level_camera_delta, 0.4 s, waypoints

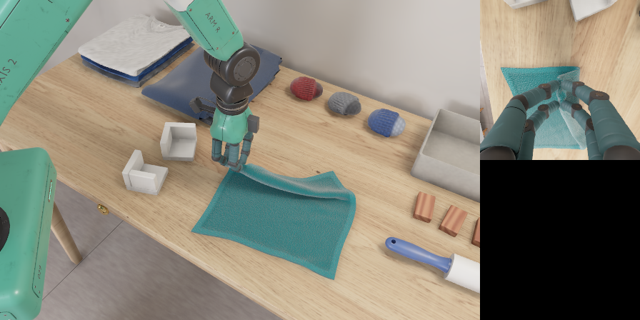R -11 641 596, 0 100 1, 40 -1 92, 1, tips 18 -8 147, 18 9 148, -18 8 148, -18 -9 147. Camera 736, 0 73 68, 100 -1 0

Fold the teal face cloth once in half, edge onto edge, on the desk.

R464526422499501500499t500512494i500481491m500482491r500517492
